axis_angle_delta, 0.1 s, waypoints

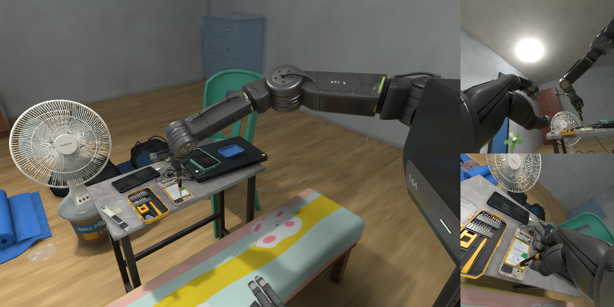R 669 -292 102, -4 -2 -100, 47 -88 0, 6, tips 13 30 104, 19 48 104, 4 49 104, -9 36 47, -18 35 42. L 399 81 110, 54 -82 -19, -42 -7 -90, 40, tips 13 -13 104, 20 -66 105, 5 -66 105, -9 -34 56, -18 -33 50. Camera 416 414 602, 11 -86 -50, -99 -12 0

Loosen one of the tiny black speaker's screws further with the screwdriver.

right position: 0.0 0.0 -0.2; rotation: 0.30 0.94 0.17 0.1; gripper: 0.0; thumb: 0.3 1.7 -0.7; index: -0.1 -1.0 -0.4; middle: 0.0 -0.8 -0.4; ring: 0.1 -0.2 0.1; little: 0.0 0.0 0.0
left position: 0.0 0.0 0.0; rotation: 0.96 0.26 0.15 0.1; gripper: 4.0; thumb: 0.0 0.0 0.0; index: 0.0 0.0 0.0; middle: 0.0 0.0 0.0; ring: 0.0 0.0 -0.1; little: 0.0 0.0 0.0
